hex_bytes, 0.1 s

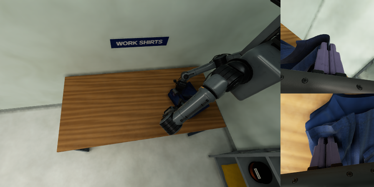R 450 1196 594, 0 100 0, 87 0 50, 6. L 521 987 438, 85 1 53, 50 -35 -79, 5. Base. Camera 1271, 7 89 44, 100 -8 0

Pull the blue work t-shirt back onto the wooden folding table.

80680E8007F98057FEC74800800800800800800EF8800800800
